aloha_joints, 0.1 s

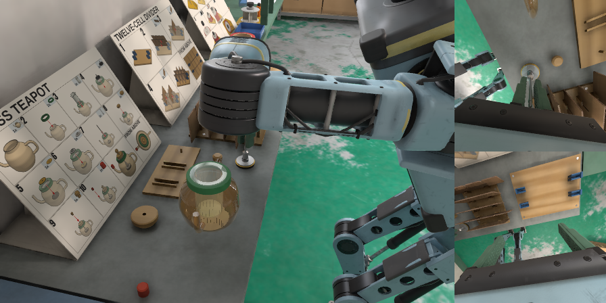R joints 7 128 32 111 124 -82 36, 434 -342 1072, 0 0 -100, 0 -100 0, 110. L joints 127 20 -104 111 -87 77 -32, 420 41 874, 0 0 -100, 85 -53 0, 16. Torso joints 383. Base. Camera 283 830 1409, 19 -79 -58, -97 -23 0
[2.212, 0.354, -1.816, 1.940, -1.516, 1.342, -0.566, 0.15, 0.122, 2.234, 0.558, 1.941, 2.172, -1.432, 0.637, 1.00, 0.383, 0.000, 0.000, 0.000]

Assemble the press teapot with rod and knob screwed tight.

[2.208, 0.354, -1.817, 1.940, -1.518, 1.340, -0.114, 0.15, 0.120, 2.235, 0.558, 1.941, 2.171, -1.430, 0.637, 1.00, 0.384, 0.000, 0.000, 0.000]
